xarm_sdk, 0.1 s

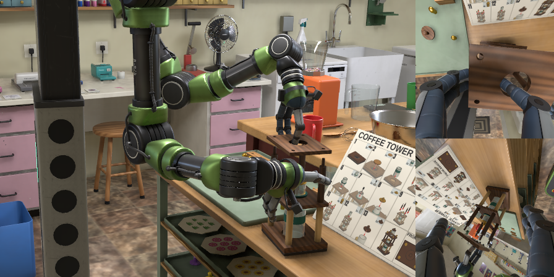R 379 -442 226, 57 54 -62, -81 22 -55, 126, tips 0 -75 146, 12 74 147, -12 74 147. L 482 -165 285, -1 2 -100, -1 -100 -2, 47, tips 0 32 145, 12 -32 147, -12 -32 147. Base. Camera -198 -1606 725, 28 92 -27, 96 -29 2
right.set_servo_cartesian([378.9, -442.1, 225.5, -138.7, 33.9, -79.1])
right.set_gripper_position(850)
right.move_thumb(0.0, -74.9, 145.6)
right.move_index(11.5, 73.6, 146.7)
right.move_middle(-11.5, 73.6, 146.7)
left.set_servo_cartesian([481.9, -165.4, 285.0, -178.9, 0.7, -0.6])
left.set_gripper_position(315)
left.move_thumb(0.0, 32.2, 144.9)
left.move_index(11.5, -31.7, 146.5)
left.move_middle(-11.5, -31.7, 146.5)
base.move(0.0, 0.0, 0.0)

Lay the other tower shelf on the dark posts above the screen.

right.set_servo_cartesian([378.9, -442.0, 225.6, -138.7, 33.8, -79.1])
left.set_servo_cartesian([482.3, -167.5, 284.2, -179.1, 0.5, -0.5])
left.set_gripper_position(217)
left.move_thumb(0.0, 8.8, 137.8)
left.move_index(11.5, -11.1, 140.8)
left.move_middle(-11.5, -11.1, 140.8)
